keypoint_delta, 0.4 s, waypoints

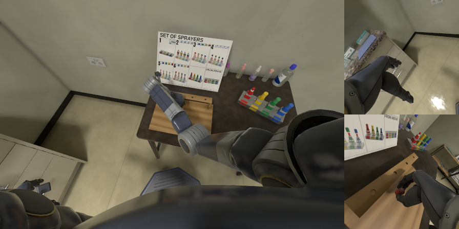R 22 686 428, 0 100 0, 100 0 9, 13, tips 16 34 124, 24 61 125, 6 62 125, -10 40 64, -21 39 57. L -452 579 -13, 0 100 0, 79 0 -61, 96, tips 15 12 123, 21 -106 124, 4 -106 125, -13 -107 122, -28 -104 102. Base. Camera 743, 0 88 47, 100 0 0

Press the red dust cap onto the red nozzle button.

R538432507514501500488501501t502529487i496484493m499484493r500500496l501500496 L500500500 B500500500
